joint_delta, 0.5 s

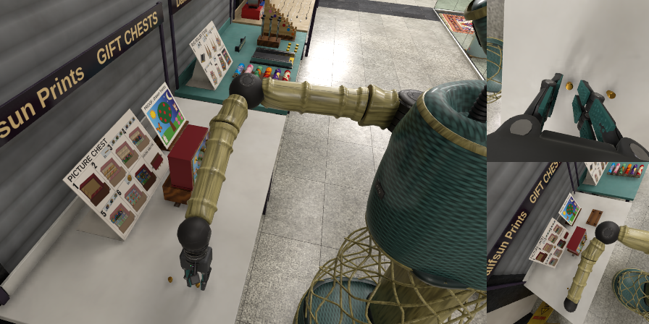R joints 93 11 67 91 93 67 1, 714 135 50, 0 0 -100, 97 -22 0, 30. Torso joints 704. Base. Camera 621 647 987, -3 -75 -66, -100 0 5

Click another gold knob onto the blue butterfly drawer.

R492497495492494493498497 B500500500
